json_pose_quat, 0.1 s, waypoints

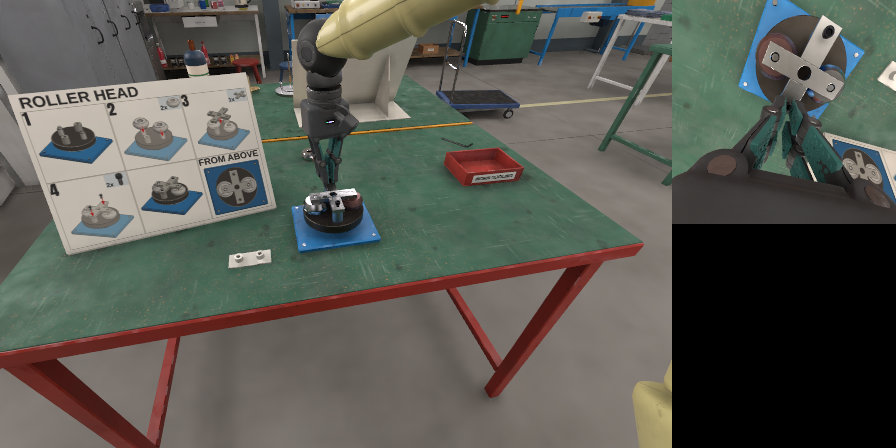R 720 -76 925, 0 -1 -100, -24 97 -1, 8. Camera 135 -12 1264, 76 -11 -64, -14 -99 0
{"arm": {"position": [0.720, -0.076, 0.925], "rotation": [0.001, -0.120, 0.993, -0.004], "gripper": 0.008}}

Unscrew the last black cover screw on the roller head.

{"arm": {"position": [0.714, -0.068, 0.923], "rotation": [0.000, -0.464, 0.886, 0.001], "gripper": 0.000}}
